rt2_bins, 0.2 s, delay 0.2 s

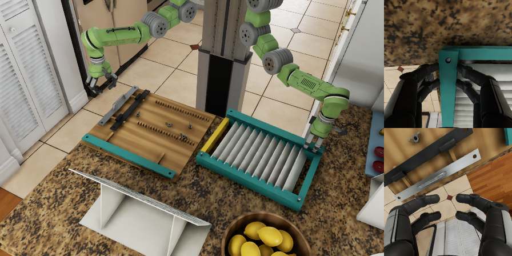R 489 -346 114, 0 0 -100, 90 -43 0, 27, tips 18 -21 130, 18 22 131, -18 22 131, -18 -21 131. L 335 565 66, 0 -5 -100, 100 -9 0, 28, tips 19 21 146, 18 -22 146, -18 -22 146, -18 22 146. Base. Camera 1348 476 1053, -63 -28 -72, -44 90 3

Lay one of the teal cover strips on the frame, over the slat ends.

0 128 128 128 128 128 128 201 128 128 128 128 128 128 128 128 128 128 128 128 128 127 127 128 128 130 229 128 128 128 128 128 128 128 128 128 128 128 128 128 128 128
